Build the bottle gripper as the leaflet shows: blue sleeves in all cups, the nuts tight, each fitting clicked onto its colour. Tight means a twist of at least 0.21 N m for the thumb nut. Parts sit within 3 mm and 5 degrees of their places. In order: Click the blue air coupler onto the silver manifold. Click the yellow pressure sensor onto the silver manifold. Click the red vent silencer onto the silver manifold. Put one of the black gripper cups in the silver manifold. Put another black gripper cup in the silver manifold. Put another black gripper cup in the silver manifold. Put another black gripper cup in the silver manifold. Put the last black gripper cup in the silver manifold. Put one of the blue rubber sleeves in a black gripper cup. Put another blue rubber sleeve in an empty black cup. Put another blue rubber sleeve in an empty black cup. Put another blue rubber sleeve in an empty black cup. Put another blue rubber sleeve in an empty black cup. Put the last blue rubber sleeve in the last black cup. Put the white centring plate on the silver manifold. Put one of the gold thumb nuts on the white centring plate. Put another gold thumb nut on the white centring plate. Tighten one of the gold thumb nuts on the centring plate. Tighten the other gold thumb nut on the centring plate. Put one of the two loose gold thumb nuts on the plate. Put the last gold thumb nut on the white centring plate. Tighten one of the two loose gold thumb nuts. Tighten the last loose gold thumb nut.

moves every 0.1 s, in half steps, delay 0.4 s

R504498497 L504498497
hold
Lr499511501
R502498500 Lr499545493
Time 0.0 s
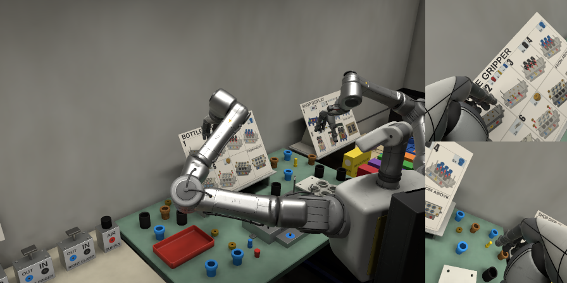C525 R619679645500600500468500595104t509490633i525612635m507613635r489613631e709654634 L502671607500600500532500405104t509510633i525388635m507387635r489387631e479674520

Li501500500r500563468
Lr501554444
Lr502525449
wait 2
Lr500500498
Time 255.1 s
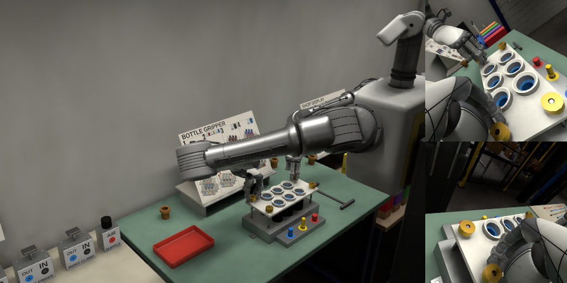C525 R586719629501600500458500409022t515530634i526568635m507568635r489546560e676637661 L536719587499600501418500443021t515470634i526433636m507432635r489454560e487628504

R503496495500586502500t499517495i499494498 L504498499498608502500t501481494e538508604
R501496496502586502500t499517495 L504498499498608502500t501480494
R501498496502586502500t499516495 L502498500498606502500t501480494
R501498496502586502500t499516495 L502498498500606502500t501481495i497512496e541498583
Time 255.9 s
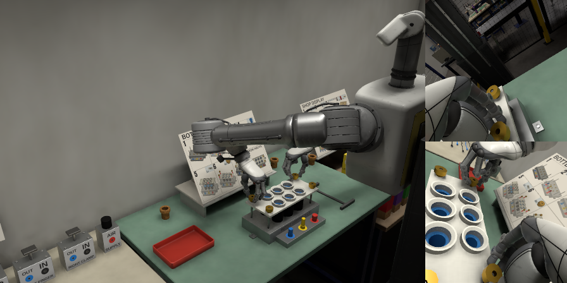C525 R587719629500600498400500509022t515530634i526569635m506568636r489546560e699666641 L537719587501600501439500579021t515470634i527432636m507432635r489454560e499630538

R499496496504574497500t498515496 L504498499500592502500t501481495
R501496494504550497500t498515495 L504498499500562502500t501481495
R501496494504522497500t498516495 L504498499500526502500t501481495
Rt498515496i498493498 Lt501481495
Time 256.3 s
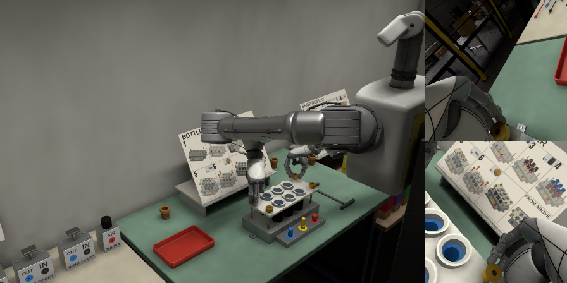C525 R587719629499600498425501567022t515530634i526569635m507569636r489546560e691685625 L536719587501600500513500599021t515469635i526432636m507432635r489454560e504627548

Rt498515496 L506498501502502502500t501481494
Rt498515496 Lt501481495
Rt498513496i499493498m500493497 L504498499502500502500t500483495i498512496m500508497
R501498496500498498500t499506499i500497499m500497499 Lt500493498i499506498m500504498
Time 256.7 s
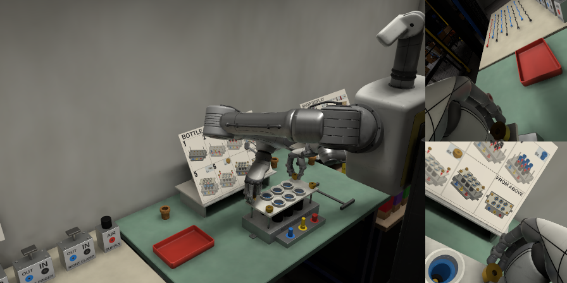C525 R587719629499600500449500586022t515531634i526569635m507569636r489546560e686691619 L536719587501600499547500588021t515469635i526432636m507432635r489454560e505626550

R501498496500496498500t500499500i501500500m500501500 L504498501500496502500t500501500i499500500m499500500
R501498496500492498500i500501500 L504498501500492502500i500499500m500499500
R501498496500488498500t500499500m500501500 L504498501502488500500t500501500
R501498496500482498500t500499500i499501500 L504500499502480500500t500501500i500500499m501500500
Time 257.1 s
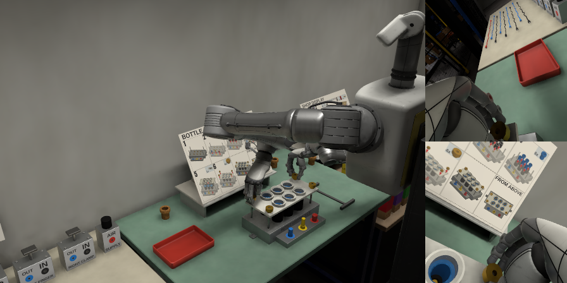C525 R587719629499600500449499586022t515531634i526569635m507569636r489546560e685691619 L536719587501600500548500588021t515469635i526432636m507432636r489454560e505626550

R502500498500472498500t500498500i500502500m500501500 L502500500500470500500t500502500i499499500m500499500
R502500498502448500500t500497500i500504500m500503500 L502500500500444500500t499505499i499495499m500495499r500501502
R502498498500422500500i500503500m500503499e551428573 L502498500500416502500t499504500i499494499m499494499r500502505e489512479
R502498500500408500500t500499500 L500498498500400500500t500502500i499496499m500496499r500501506
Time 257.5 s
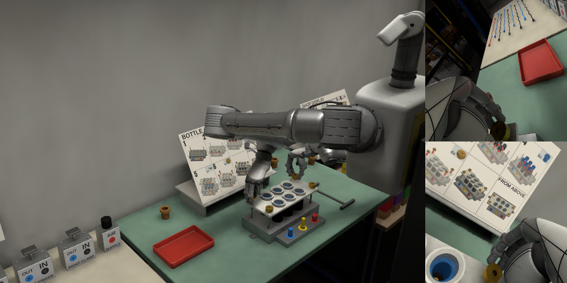C525 R586719629499600500443500582026t515529634i526571635m506571636r489546560e687689621 L537719587501600500542500591025t515470635i527429637m507429636r489454560e505627550

R502498502498404500500m500502500r500499502 L498498498500396500500i500499500m500499500r500501506e475512457
R500496500498402502500m500501500r500499505 L497498496500394500500t500499500i500502500m500501500r500501506
R500496498496404503500r500497507 L497498496500394498500e466508436
R502496500496404501500r500498507 L497500494502396498500m500501500
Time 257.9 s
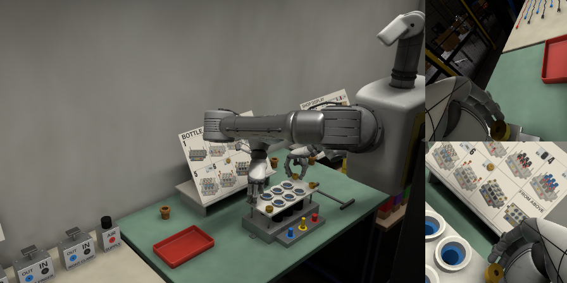C525 R587719628501600501413501549032t515527634i526574635m506574635r489546560e696676634 L537719587500600500494500600034t514475634i526424635m507424635r489455564e503629545

R502496502498404500500r500499505 L497498494502396500500r500500501
R501496504498404500500r500500503e414386563 L499498494502394500500e467500412
R498496502498404498500r500500502 L499498494502394498500
R498494498498404498500 L499498496502396498500
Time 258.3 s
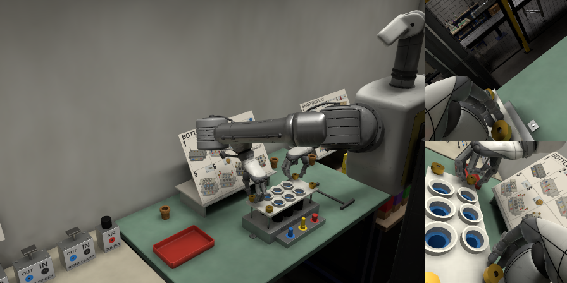C525 R587719628501600501402501479032t515527634i526574635m506575635r489544566e694651652 L537719588499600500425500566033t514474634i525425635m507424635r489456570e496631532

R499494496498404498500 L499500494502396500500e479488416
R499494496498406498500 L501500494502400500500
R500496498500410498500 L505496495504406499500e502550405
R500498498500412498500 L510496497504406499500e525614385
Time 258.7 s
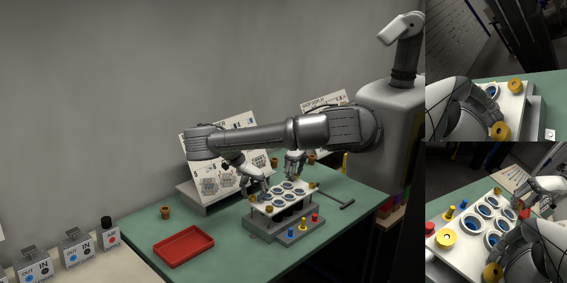C525 R587719629500600501439501420032t515527634i526574635m506575635r489543571e677634662 L536719587499600499400499495033t515474634i525425635m507425635r489456571e489630513

R499498496499410496500 L505498495504404499500e547638392
R499496496502408498500 L503498495504400501500
R502498498502406498500 L502500498505396503500
R502498500502406498500 L502498502505396503500
